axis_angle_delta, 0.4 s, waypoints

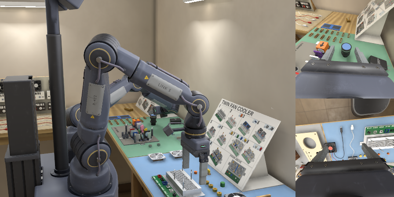R 361 -369 161, 0 0 -100, 0 100 0, 110. L 569 615 93, -17 91 -39, 98 17 -1, 66. Base. Camera -62 -1230 605, 29 93 -21, 95 -30 0

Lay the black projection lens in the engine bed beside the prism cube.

right position: 0.0 0.0 0.0; rotation: 0.46 0.88 -0.07 0.1
left position: 0.8 0.6 -1.8; rotation: 1.00 0.07 -0.03 3.5
base: 0.0 0.0 0.0
